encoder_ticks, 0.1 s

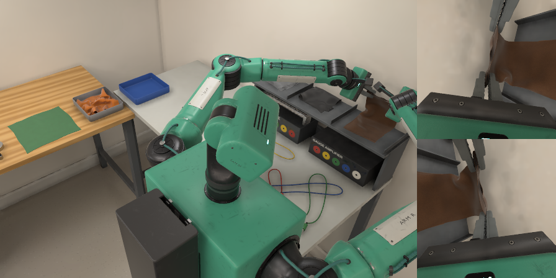R joints 103 15 -102 64 73 -38 -36, 879 3 1167, 76 35 -54, 58 0 81, 2. L joints 103 27 -100 71 74 -37 -40, 877 107 1167, 77 -33 -54, -59 -4 -81, 8. Torso joints 642. Base. Camera -304 -398 1891, 48 60 -64, 78 -63 0
3225,2217,892,2781,2874,1615,1634,2,3221,2357,908,2861,2891,1622,1587,8,642,0,0,2048

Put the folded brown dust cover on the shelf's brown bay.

3221,2231,886,2815,2858,1625,1651,2,3221,2373,897,2910,2830,1614,1662,6,642,0,0,2048
